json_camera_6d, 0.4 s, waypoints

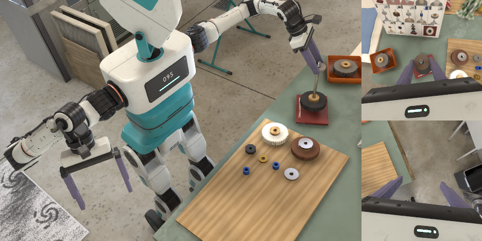R -213 213 991, 25 86 45, -94 33 -11, 128. L 530 -210 1349, 58 70 42, -44 70 -56, 50. Camera 1166, -15 -67 -72
{"right": {"position": [-0.213, 0.213, 0.991], "rotation": [0.242, 0.390, -0.888, -0.937, 0.333, -0.109], "gripper": 0.128}, "left": {"position": [0.530, -0.210, 1.349], "rotation": [0.688, -0.136, -0.713, -0.439, 0.704, -0.558], "gripper": 0.050}}

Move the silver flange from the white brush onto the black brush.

{"right": {"position": [-0.213, 0.213, 0.991], "rotation": [0.242, 0.390, -0.888, -0.937, 0.333, -0.109], "gripper": 0.128}, "left": {"position": [0.545, -0.142, 1.422], "rotation": [0.688, -0.135, -0.713, -0.440, 0.703, -0.559], "gripper": 0.043}}
